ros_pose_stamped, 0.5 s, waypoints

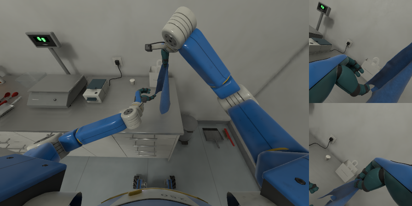R 609 -50 1288, 21 0 -98, 98 0 21, 0, tips 15 39 125, 20 50 125, 5 47 126. L 579 20 1118, 62 -73 -30, -76 -65 0, 36, tips 15 -21 124, 22 -73 125, 4 -72 125. Base. Head 0 48. Camera 133 1 1532, 67 0 -74, 0 -100 0
right_pose: {position: {x: 0.6095, y: -0.0495, z: 1.2876}, orientation: {x: 0.703, y: 0.704, z: 0.074, w: 0.074}}
right_gripper: {position: 0.0000}
right_thumb: {thumb_x: 0.0151, thumb_y: 0.0389, thumb_z: 0.1249}
right_index: {index_x: 0.0200, index_y: 0.0497, index_z: 0.1254}
right_middle: {middle_x: 0.0047, middle_y: 0.0471, middle_z: 0.1257}
left_pose: {position: {x: 0.5794, y: 0.0198, z: 1.1183}, orientation: {x: 0.733, y: -0.339, z: 0.535, w: 0.249}}
left_gripper: {position: 0.0360}
left_thumb: {thumb_x: 0.0150, thumb_y: -0.0215, thumb_z: 0.1241}
left_index: {index_x: 0.0217, index_y: -0.0728, index_z: 0.1253}
left_middle: {middle_x: 0.0037, middle_y: -0.0721, middle_z: 0.1254}
base: {forward: 0.0000, left: 0.0000, turn_left: 0.000}
head: {pan: -0.001, tilt: 0.837}

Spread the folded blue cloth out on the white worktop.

right_pose: {position: {x: 0.6094, y: -0.0496, z: 1.2874}, orientation: {x: 0.703, y: 0.704, z: 0.074, w: 0.074}}
right_thumb: {thumb_x: 0.0166, thumb_y: 0.0578, thumb_z: 0.1177}
right_index: {index_x: 0.0195, index_y: 0.0369, index_z: 0.1205}
right_middle: {middle_x: 0.0049, middle_y: 0.0409, middle_z: 0.1223}
left_pose: {position: {x: 0.6034, y: -0.0102, z: 1.1063}, orientation: {x: 0.709, y: -0.339, z: 0.557, w: 0.267}}
left_gripper: {position: 0.0371}
left_thumb: {thumb_x: 0.0148, thumb_y: -0.0215, thumb_z: 0.1241}
left_middle: {middle_x: 0.0037, middle_y: -0.0722, middle_z: 0.1253}
base: {forward: 0.0003, left: 0.0009, turn_left: 0.000}
head: {pan: -0.008, tilt: 0.836}
